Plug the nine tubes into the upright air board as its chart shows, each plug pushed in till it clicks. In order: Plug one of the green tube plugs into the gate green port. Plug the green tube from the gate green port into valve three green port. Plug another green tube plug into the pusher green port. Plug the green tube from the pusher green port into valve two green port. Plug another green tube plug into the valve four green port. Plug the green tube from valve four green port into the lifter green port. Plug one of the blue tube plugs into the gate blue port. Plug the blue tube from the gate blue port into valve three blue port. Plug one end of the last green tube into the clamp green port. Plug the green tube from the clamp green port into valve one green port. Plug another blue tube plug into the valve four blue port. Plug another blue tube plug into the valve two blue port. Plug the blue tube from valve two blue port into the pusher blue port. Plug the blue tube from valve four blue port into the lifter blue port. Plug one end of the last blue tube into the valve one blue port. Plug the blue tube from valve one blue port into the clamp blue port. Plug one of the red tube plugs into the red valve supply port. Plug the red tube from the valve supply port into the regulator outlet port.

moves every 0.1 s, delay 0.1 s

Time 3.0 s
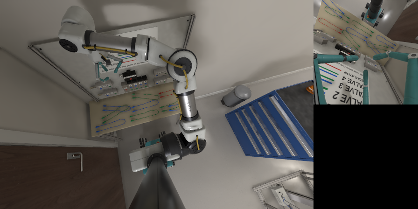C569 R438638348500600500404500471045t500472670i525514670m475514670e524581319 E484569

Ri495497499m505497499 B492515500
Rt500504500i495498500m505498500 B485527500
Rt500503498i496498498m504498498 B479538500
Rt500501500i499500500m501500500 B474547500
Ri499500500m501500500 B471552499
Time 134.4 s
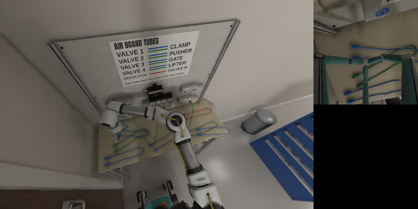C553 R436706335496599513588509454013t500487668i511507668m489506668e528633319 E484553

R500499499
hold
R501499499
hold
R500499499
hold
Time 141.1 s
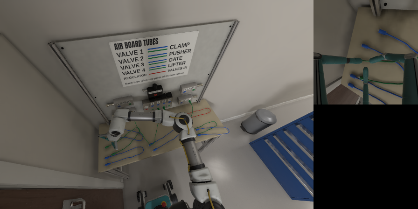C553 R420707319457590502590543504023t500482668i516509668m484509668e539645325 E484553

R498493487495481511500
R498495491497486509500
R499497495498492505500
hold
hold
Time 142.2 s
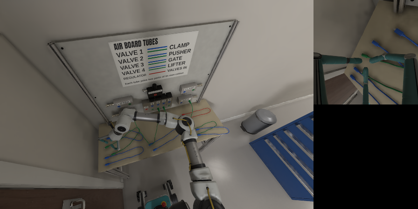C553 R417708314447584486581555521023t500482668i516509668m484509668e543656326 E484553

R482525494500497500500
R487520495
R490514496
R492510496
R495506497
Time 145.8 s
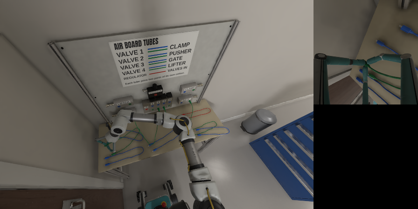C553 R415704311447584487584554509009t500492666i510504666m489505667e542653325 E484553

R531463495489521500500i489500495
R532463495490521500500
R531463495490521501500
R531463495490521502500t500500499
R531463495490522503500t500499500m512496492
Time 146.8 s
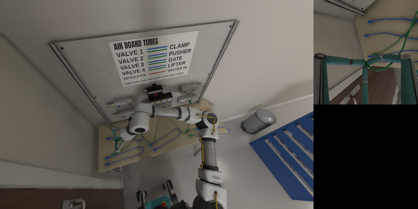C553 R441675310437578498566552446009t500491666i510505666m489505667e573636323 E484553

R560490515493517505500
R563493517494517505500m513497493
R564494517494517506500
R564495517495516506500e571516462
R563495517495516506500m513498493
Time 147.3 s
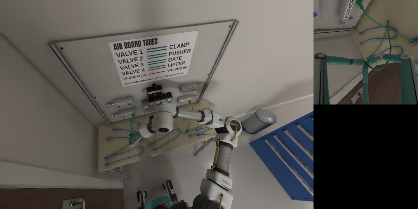C553 R465670317432573508545550426009t500491666i510505666m489505667e600640315 E484553

R563494517495516506500
R563494517496517506500
R563495518496517507500
R562497518497517507500
R559500521497517507500
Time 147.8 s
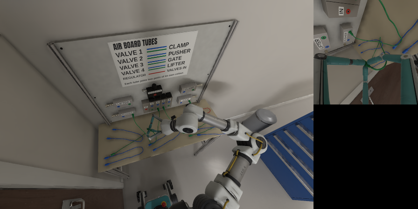C553 R491668326428567520522548415009t500491666i510505667m489505667e625647296 E484553

R552507528498517507500
R545515535498517507500t500499500
R539522541499518508500i489499494
R536527544499518508500
R534529545500518508500
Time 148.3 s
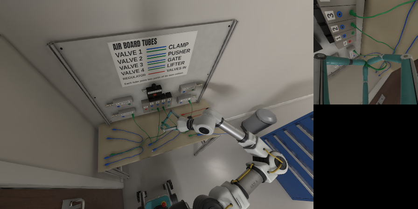C553 R511671340428560535495546411009t500490666i510505667m489505666e640653277 E484553

R532530546501518508500
R530529546501518508500
R527527546501517508500
R518523543502513506500
R509519541501509504500
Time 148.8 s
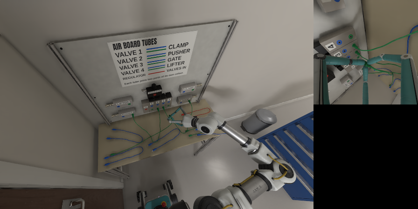C553 R525683360432551552468544416009t500490666i510505666m490505666e644656268 E484553

R499514539
R493511536
R493506525m512499494
R495502513501501500500
hold
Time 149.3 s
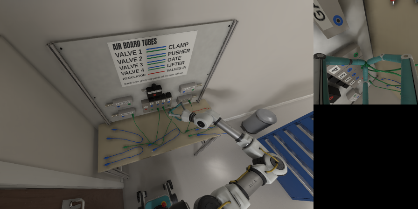C553 R526689377434549558460543419009t500490666i510505667m490505666e640658276 E484553

hold
hold
hold
hold
R498498498
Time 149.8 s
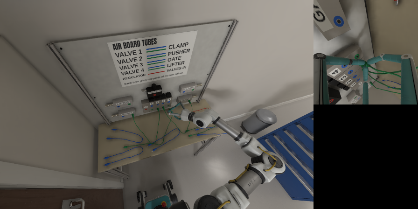C553 R526690378435548559460543419009t500490666i510505667m490505665e640658277 E484553

hold
hold
R498498498
Ri488498493m511499495
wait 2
R497498502496503498500e497494507
R495498506491507497500
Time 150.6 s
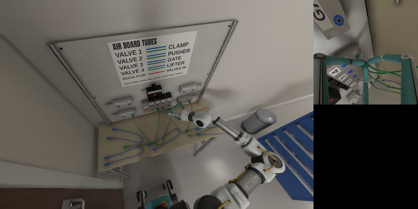C553 R525689378435548559460543419009t500490666i511505666m490505666e640658277 E484553

R494496510488510496500
R494497510487511496500t500501500
R496497509491508497500
R497498507
R498498506m511499495
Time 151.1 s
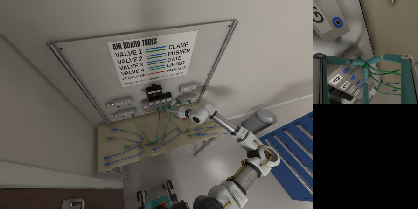C553 R524690381443559558452534419009t500490667i511505666m490505666e635654284 E484553

R498499504500502499500
R498499503504505499500
R497499502508508498500
R497499501508508498500
R498498501505505499500
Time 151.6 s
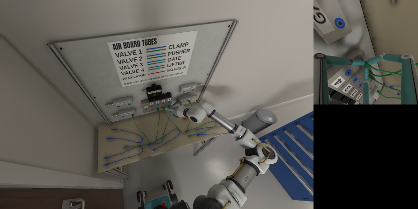C553 R524690384448558562448536422010t500491666i511506666m490507666e633654287 E484553

hold
hold
hold
R499499501504504499500t500505496i491495495m508494496
R499499501507508498500
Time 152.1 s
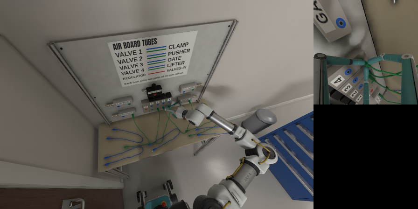C553 R524690384451556567445539426010t500491666i511506666m490507666e633654287 E484553

R498498502510511498500t500504497i490495496
R498498502512512498500t500502500m509494496
R498497503512513498500t500501500i489497496
R498497503512512498500
R498497503509509499500
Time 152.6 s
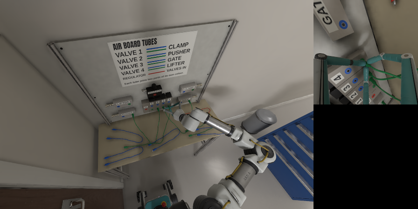C553 R525689385462548579437549440008t500494664i512504666m490506666e632654289 E484553

Ri489498495m509495496
Ri488499495
hold
hold
R499499499t500500501
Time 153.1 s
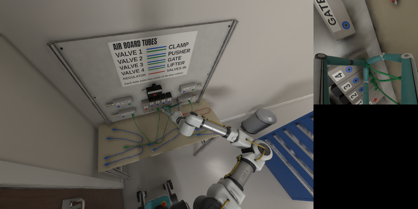C553 R525689386468542585433554449008t500494664i512504666m490507666e631654291 E484553

hold
Ri488500495m510495495
hold
R499499499
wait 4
Rt500499500i488501495m511496494
hold
hold
hold
R500498501501499500500i493500498m506497497
R500498502503498501500i499500500m501500500
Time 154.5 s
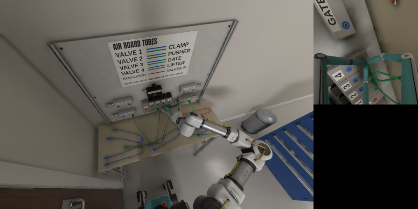C553 R525689385469542585433554449009t500492665i512504666m490506666e631654291 E484553

R500498501506495502500t500499500i501500500m499500500
R500499500509493502500t500498500i501501500m498500500
R500500496511491503500t500497500i502501500m498501500
R501501492512490503500t500497500i502502500m498502500
R501501489512489504500t500497500m497502500
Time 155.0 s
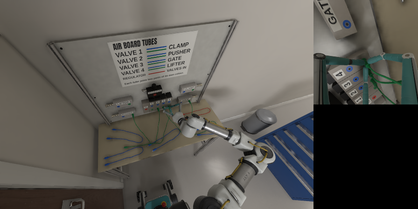C553 R525688386462534586435557449013t500490665i513505666m488507666e634656286 E484553

R501501489511490503500m498501500
R500500491508493502500t500497500m499500500
Rt500497502i500501501m500500501
R498499497502498501500t500497502i500502501
hold
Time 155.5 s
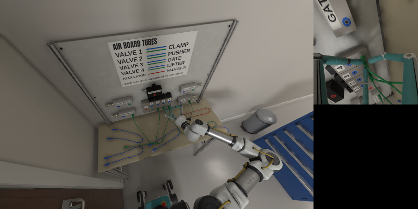C553 R525688383451521585439561450019t500485666i515506666m485508667e638658279 E484553

Ri500501501
Rt500499500
Rt500505500i496498500m504498500
R499497499t500505500
Ri496498500m504498500
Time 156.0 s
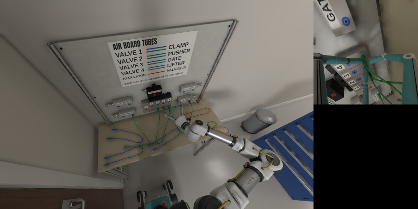C553 R524688383450520584439561449016t500486667i513507667m487507667e638658279 E484553

R498497499t500505500i496498500m504498500
Ri496498500m504498500
Rt500505500i496498500m504497500
R499498501t500499500i496498500m500499500
R500497503t500502499i497498498m503498498
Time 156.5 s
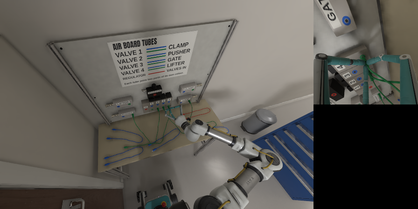C553 R524688383450520584439561449005t500492667i508504668m492505668e638658279 E484553

R500497505t500508495i490495494m510494494
R500497507t500513492i485491490m516491489
R499498508t500513492i484490490m517490489
R498498509
R498498510
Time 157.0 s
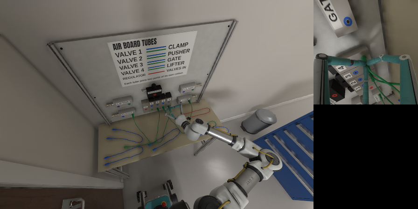C553 R524687384450520584439561449004t500494665i507505666m492505667e638658280 E484553

R497499511
R497499510
hold
hold
hold
R498499505500500499500t500510495i486491492m515491492
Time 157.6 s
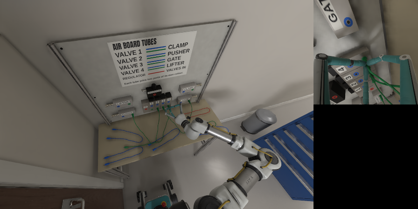C553 R524687386450520584439561449004t500495664i507505666m492505666e637658281 E484553

R499498503t500501498i495496496m506496496
R499498501t500491502i505502500m496502500
R500498498t500488503i508504502m493504502
R501498495t500488504i509505503m491505503
R502499491
R503499486t500499500m498501500
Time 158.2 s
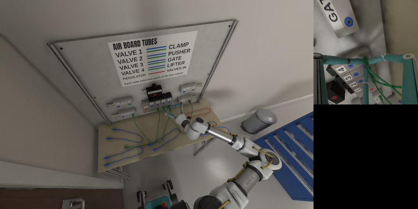C553 R525687385450520584440561449021t500483667i514509667m486508667e638658280 E484553

R504498483i500499500
R505497480499499497500i499499500
R504495480498498494500
R504493482496497489500
R504491483494496485500
